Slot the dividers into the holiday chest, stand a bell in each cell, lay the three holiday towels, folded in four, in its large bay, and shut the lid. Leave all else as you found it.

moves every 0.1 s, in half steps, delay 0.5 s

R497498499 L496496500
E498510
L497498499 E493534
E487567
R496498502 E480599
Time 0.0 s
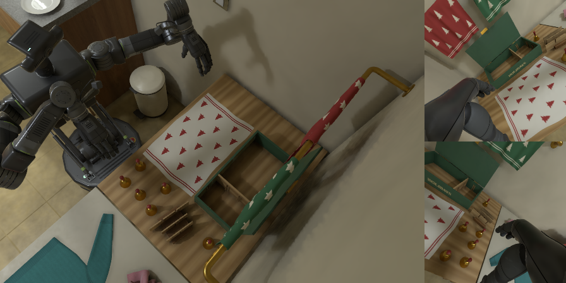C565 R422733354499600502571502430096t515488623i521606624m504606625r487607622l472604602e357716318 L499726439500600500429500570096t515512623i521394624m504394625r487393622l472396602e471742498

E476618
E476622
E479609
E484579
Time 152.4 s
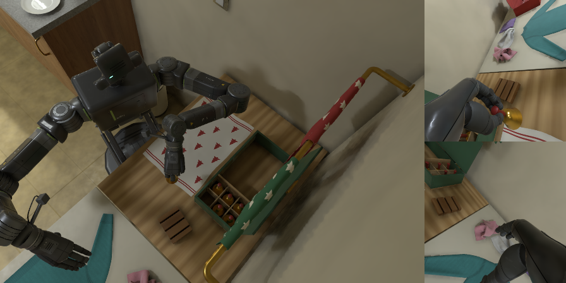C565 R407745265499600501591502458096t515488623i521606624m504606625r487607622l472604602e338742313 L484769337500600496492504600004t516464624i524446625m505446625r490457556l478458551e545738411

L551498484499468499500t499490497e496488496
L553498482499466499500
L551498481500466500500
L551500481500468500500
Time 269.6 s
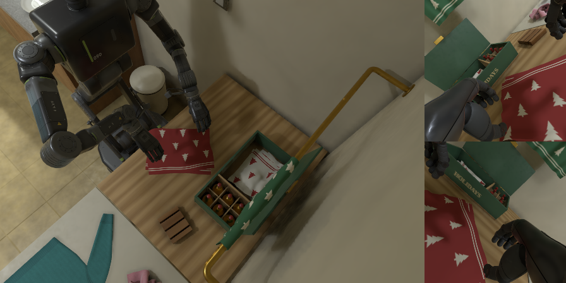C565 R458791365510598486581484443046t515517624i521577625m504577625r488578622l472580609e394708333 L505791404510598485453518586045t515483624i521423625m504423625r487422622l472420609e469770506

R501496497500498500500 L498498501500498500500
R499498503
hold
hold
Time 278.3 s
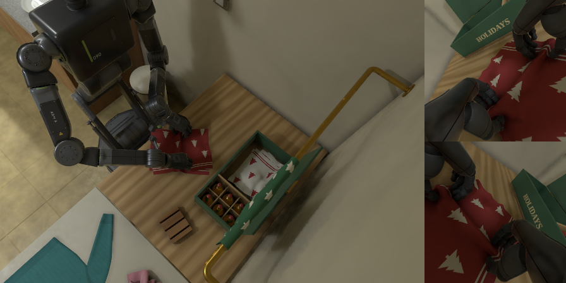C565 R485817363499600500594501533014t517541619i521567623m504573623r488576622l472578609e391743348 L484816405500600500403501525015t517459619i521431623m504426623r487424622l473422609e453775491

Rt500495502i500501501m500499501r500498500l500497500 Lt500505502i500498501r500502500l500502500
Rt500492502i500505501m500502501r500504500l500503500 Lt499509502i500495502m500498502r500497500l500497500
R496510497t499487502i500509501m500505501r500509500l500509500 Lt499513502i501491501m500495501r500492500l500491500
R496510497t499486502i500511501m500506501r500510500l501510500 L497508504t499514502i501490501m500494501r500491500l500491500
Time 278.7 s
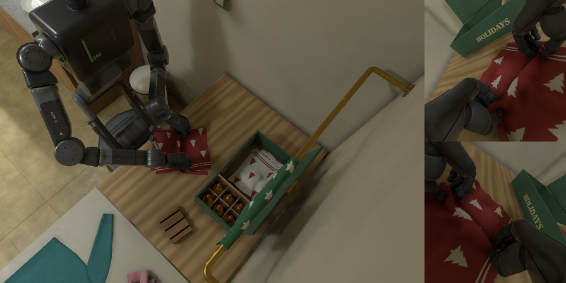C565 R485817363499600500594501533010t516540621i521562624m504567624r488565622l472568609e391743348 L485816405501600500403501525010t516460621i520437623m504433624r487434622l473432609e453775491

Rt499485502i501510501m500506501 Lt500513501i501490501m500494501
R497508499t499486501i501508501m500505501l500503500 Lt500513501i500493501l500497500
R497508499499498503500t499487501i501506501m500504501 L500508504t500512501i500494501m500497501
Rt499489501m500503501 Lt499510501
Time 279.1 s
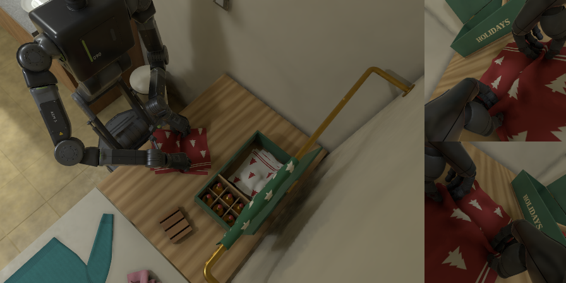C565 R485817363499600500594500533016t516534623i521563624m504567624r488565622l472566609e391743348 L484816405501600499403501525017t515466623i520436624m504433624r487434622l473433609e453775491

Rt499498500i500502500m500501500r500496500l500496500 L500508504t499501501i500498501r500504500l500504500
Rt500514498i500494499m500497499r500495500 Lt500486497i500506499m500503499r500505500l500505500
R497508499t501527493i499487497m500493498 Lt501472493i500513497m500507498
Rt502536488i499482496m500490498 L501508502t502465487i500518495m500510497
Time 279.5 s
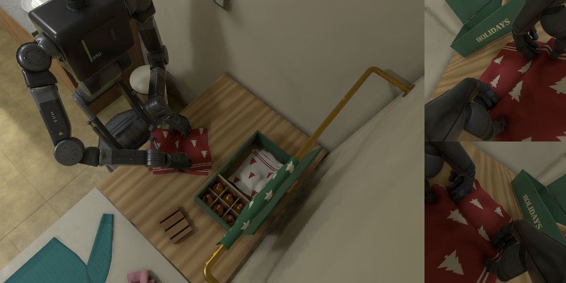C565 R485817363499600500594501533034t516523624i521573625m504572625r488573622l473575610e391743348 L484816405500600500403501525034t516477624i521428625m504428625r487427622l473425609e453775491

Ri499485496m500492498r500498500l500498500 Lt502474490i499515496m500508498r500502500l500502500
Rt502515494i500489497m500493499r500496500l500495500 Li499512497m500507499r500504500l500504500
R498504496t501508498i500491498r500495500l500495500 L498504505t501492498i499510498r500504500l500505500
R498506496t500504500i500492499m500497501r500495500l500495500 L500506504t500496499i500509498m500504500r500505500l500505500
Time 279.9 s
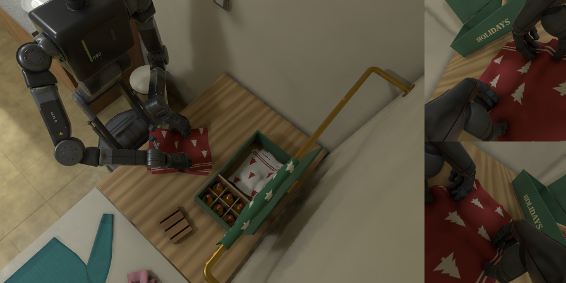C565 R485817363499600500594501534032t516525623i521571625m504572624r488569622l472571610e391743348 L484816405500600500403500525030t516474623i521429625m504428625r487430622l472429609e453775491

Rt499499502i500494500m500498501r500496500l500496500 L500508504t500501501i500506499r500505500l500504500
Rt499496502i500496500m500499501r500497500l500496500 Lt499504503i500504500m500501501l500504500
Rt499496502m500499500r500497500l500496500 Lm500501501r500503500
Rt499495502i500498500r500497500 Lr500502500
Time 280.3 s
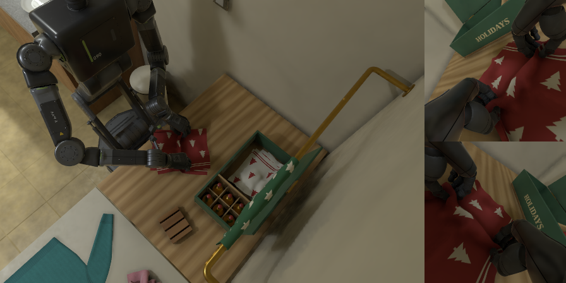C565 R485817363499600500594501534000t517547618i521562623m504563623r488566622l472568610e391743348 L484816405500600500403500525000t517452617i521438623m504436623r487434622l472432610e453775491

Rt500504499i499494499m500497500 Lt501491497i499508498m500504499r500503500l500502500
Rt501516493i499489496m500495498 Lt502483492i499513496m500506498
Rt502523489i499485495m500493498r500499500l500499500 Lt503480490i499515495m500507498l500502500
Rt503522488i499485494m500493497r500499500 Lt503479489i499516494r500502499
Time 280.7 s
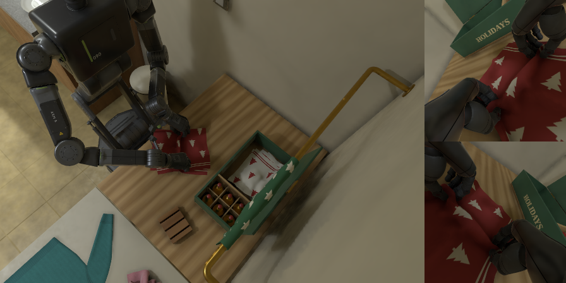C565 R486817363499600500594501534002t517544620i521561624m504561624r488561622l472562610e391743348 L484816405501600499403501525002t516455620i521439624m504439624r487439622l472437610e453775491

Rm500493498 Lm500506498r500502499l500502500
Rt503522488i499484494r500498500l501498500 L498508505t503478488i500517494m500507497r500503500
Rm500492497 Li500517494
Rt503523488
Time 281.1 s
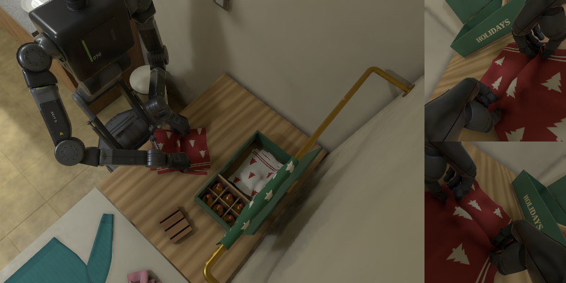C565 R485817363499600500594501534000t516544621i521560624m504559624r488557622l472560610e391743348 L484816404501600499403501525000t516455621i520440624m504441624r487442622l472441610e453775491

Lm500507497l500501500
Ri500483494m501492497 Lt503477488r500502499
Rr500499500 Lm500508497
Rl500499500 Li499517493
Rm500491497 Ll501501500
Rt502524488 Li498518493m501508497r501502500
R496508500
Ri498483493r500499500l500499500
Rt502525487i498482493m501491496
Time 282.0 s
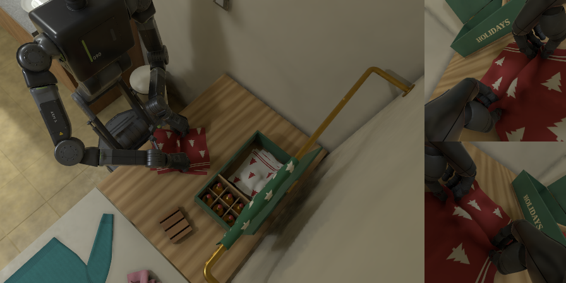C565 R486817363499600500594501534000t517544621i522559625m504559624r488555622l473557610e391743348 L484816405501600499403501525000t517455621i522441625m504442624r487444622l472443609e453775491

hold
R496500497 L501502506t503476488
R496492500 L500492504504498503500
R497482499i498481493 L500482504r500502499
R499472498499502498500m501491496r500499500 L499472503502498499500i500519493m500509496l500501500
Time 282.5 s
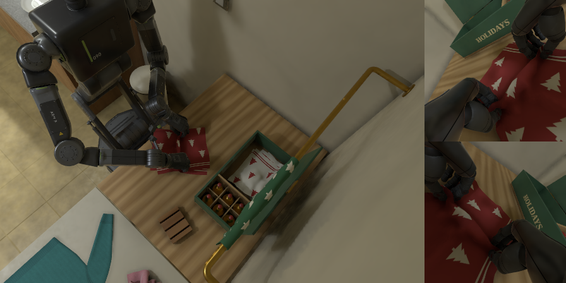C565 R485817363499600500594501534000t517544621i522560625m503559625r488554622l473556610e391743348 L484816404501600499403501525000t516455621i520440625m504442624r488444622l473444609e453775491

R500466500l500499500 L501468502501500497500t504476487
R498466501498500496500m500490496 L501468502503500496500
R500466500500498496500 L501468502502500495500i501520492
R500468500500500496500i498480492 L498466501
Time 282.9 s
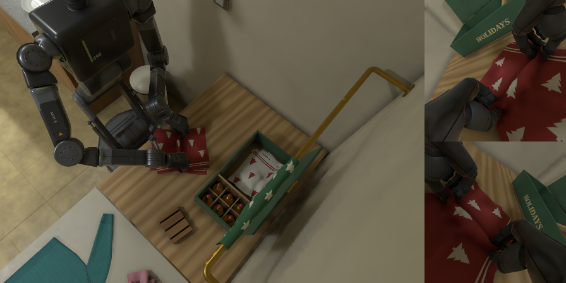C565 R485815363498600500594502534000t517545622i522560625m504558625r488554622l473556610e390742347 L484814405499600501403499525000t516455621i519440625m504442625r488445622l473444609e453775490

R500466500500500496500t503526486 L498466501500500496500r500502500
R500464500500500496500 L500466500500498496500t503475486l500501500
R500464500502500495500r500499500 L500468500500498496500
R500466500502498495500 L498468501500500496500
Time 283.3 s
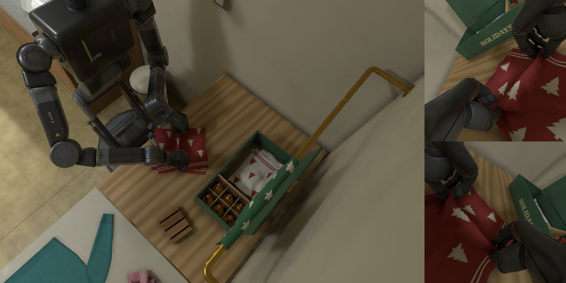C565 R485809363501600500594499534000t517544622i522560626m503558625r488553622l473555610e388740345 L485808405502600501403502525000t516455622i520440625m504442624r488446622l473445609e454775489

R498470501500498496500l500499500 L498470501502500495500e510498493
R498474501 L498472501
R499480503499500498500 L499480503501500497500
R501486502501500497500 L499486503
